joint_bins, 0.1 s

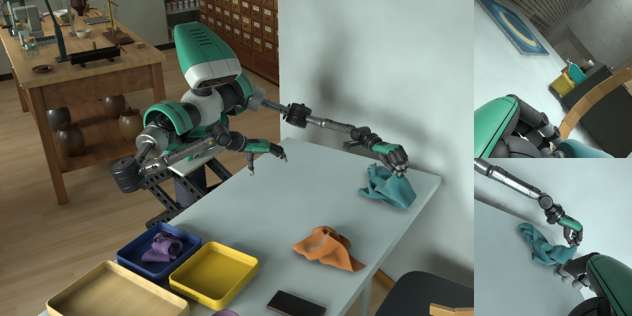R joints 76 74 -45 128 98 -53 -4, 479 -132 204, 18 25 -95, 54 78 31, 96, tips 15 -12 123, 21 106 124, 4 106 125, -13 107 122, -28 105 102. L joints 76 29 -48 58 64 -19 -12, 837 181 120, 63 -21 -75, -69 29 -66, 0, tips 16 -44 123, 22 -60 126, 4 -49 122, -13 -50 122, -27 -52 109. Torso joints 140. Base. Camera 1370 -1425 1075, -55 69 -47, 80 59 -6

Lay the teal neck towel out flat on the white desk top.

128 128 128 128 128 128 128 255 128 128 128 128 128 128 128 128 128 128 128 128 128 128 128 126 132 131 139 118 123 140 0 128 128 128 128 128 128 128 128 128 128 128 128 128 128 128 128 128 128 128
